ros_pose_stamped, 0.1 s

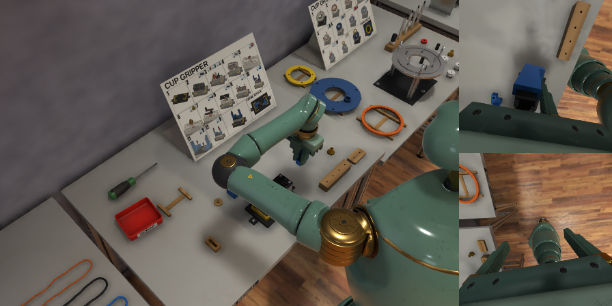R 330 -360 233, -1 0 -100, -77 -64 0, 110. L 449 167 143, -1 1 -100, -87 -50 1, 17. Base. Camera -325 598 1184, 62 -17 -76, -26 -97 0
right_pose: {position: {x: 0.3304, y: -0.3600, z: 0.2327}, orientation: {x: 0.907, y: -0.422, z: -0.003, w: 0.001}}
right_gripper: {position: 0.1100}
left_pose: {position: {x: 0.4491, y: 0.1673, z: 0.1428}, orientation: {x: -0.866, y: 0.500, z: 0.006, w: 0.000}}
left_gripper: {position: 0.0174}
base: {forward: 0.0000, left: 0.0000, turn_left: 0.000}

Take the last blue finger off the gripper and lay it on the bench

right_pose: {position: {x: 0.3299, y: -0.3597, z: 0.2327}, orientation: {x: 0.907, y: -0.422, z: -0.003, w: 0.000}}
left_pose: {position: {x: 0.4595, y: 0.1551, z: 0.1090}, orientation: {x: -0.866, y: 0.500, z: 0.002, w: 0.001}}
left_gripper: {position: 0.0000}
base: {forward: 0.0000, left: 0.0002, turn_left: 0.000}
